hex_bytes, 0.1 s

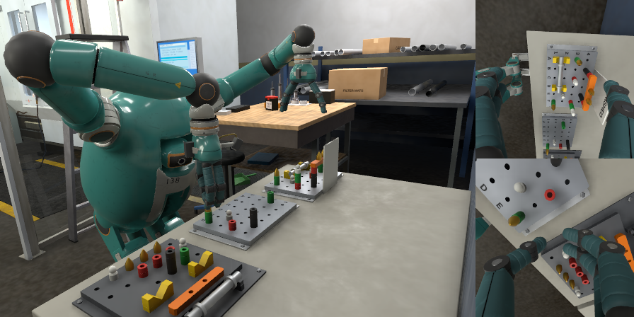R -76 288 700, -1 100 -2, 43 -1 -90, 21, tips 0 -20 145, 12 18 147, -12 19 147. L 217 164 1176, 0 100 0, 82 0 -58, 126, tips 0 75 145, 12 -74 147, -12 -74 147. Base. Camera 390, -1 27 96, 100 4 0

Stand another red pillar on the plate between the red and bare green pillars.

6E588881B8018147FCD5B800800800800800800800800800800800800800800800000800800800800800800800800800800800800
